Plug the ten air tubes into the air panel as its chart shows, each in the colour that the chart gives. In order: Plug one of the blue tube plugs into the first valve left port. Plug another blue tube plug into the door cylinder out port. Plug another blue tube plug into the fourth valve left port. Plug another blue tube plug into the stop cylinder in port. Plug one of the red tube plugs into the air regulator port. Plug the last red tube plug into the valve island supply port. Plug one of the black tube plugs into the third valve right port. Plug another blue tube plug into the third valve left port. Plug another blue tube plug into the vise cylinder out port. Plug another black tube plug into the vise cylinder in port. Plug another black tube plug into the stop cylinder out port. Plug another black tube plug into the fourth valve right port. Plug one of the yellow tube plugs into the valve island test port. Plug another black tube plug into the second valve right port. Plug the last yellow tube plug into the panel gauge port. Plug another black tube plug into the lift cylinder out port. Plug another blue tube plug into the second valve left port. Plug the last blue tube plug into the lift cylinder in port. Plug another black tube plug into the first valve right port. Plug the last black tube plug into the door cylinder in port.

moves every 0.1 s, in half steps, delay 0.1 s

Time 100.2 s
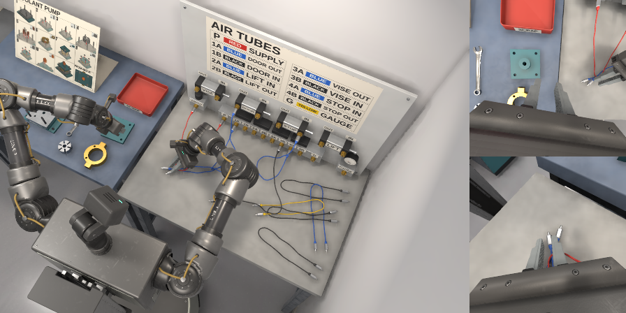C563 R453916442443578474459500591016e520833405 L408876467519594529582500443028e335798450

R472526490
R491518495
R501512498
R502504501500500500505
R507500504
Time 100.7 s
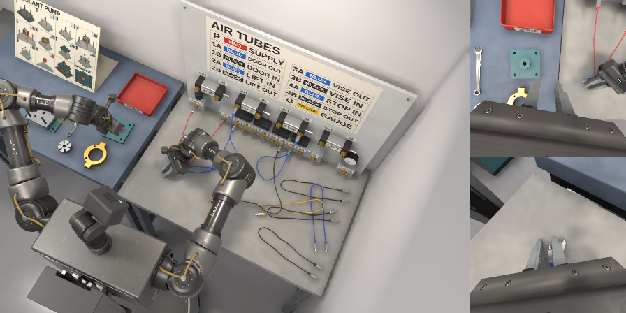C563 R448921439442578474460500591016e519836406 L408876467519594529582500443028e335798450

R513500506
R521502508
R524502511
R522500511
R514500508
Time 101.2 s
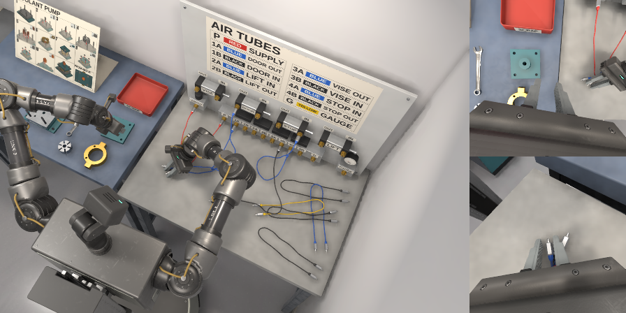C563 R452921442442578474459500591021e520836406 L408876467519594529582500443028e335798450

R509500505
hold
hold
hold
hold
